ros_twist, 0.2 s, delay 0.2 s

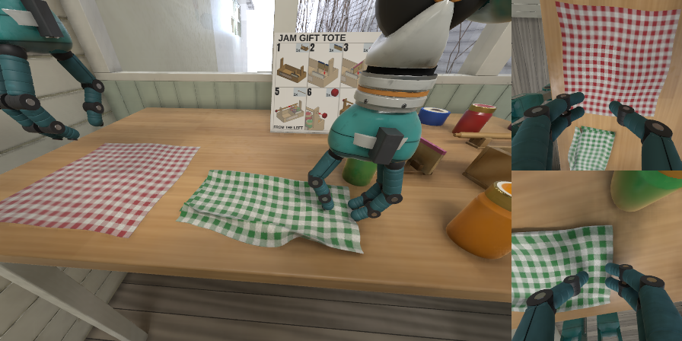R 392 -109 27, 0 0 -100, -14 -99 0, 23, tips 0 -20 145, 12 20 146, -12 19 147. L 422 296 131, 0 0 -100, 100 -1 0, 35, tips 0 26 145, 12 -26 147, -12 -25 146. Base. Head 5 35. Camera 196 8 219, 82 7 -57, 9 -100 0

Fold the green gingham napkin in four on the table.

right_twist: {linear: {x: 0.001, y: 0.000, z: -0.011}, angular: {x: 0.00, y: 0.00, z: 0.00}}
right_gripper: {position: 0.023}
right_thumb: {thumb_x: 0.000, thumb_y: 0.000, thumb_z: 0.000}
right_index: {index_x: 0.000, index_y: 0.000, index_z: 0.000}
right_middle: {middle_x: 0.000, middle_y: 0.000, middle_z: 0.000}
left_twist: {linear: {x: 0.000, y: 0.000, z: 0.000}, angular: {x: 0.00, y: 0.00, z: 0.00}}
left_gripper: {position: 0.035}
left_thumb: {thumb_x: 0.000, thumb_y: 0.000, thumb_z: 0.000}
left_index: {index_x: 0.000, index_y: 0.000, index_z: 0.000}
left_middle: {middle_x: 0.000, middle_y: 0.000, middle_z: 0.000}
cmd_vel: {linear: {x: 0.000, y: 0.000}, angular: {z: 0.00}}
head: {pan: 0.00, tilt: 0.00}
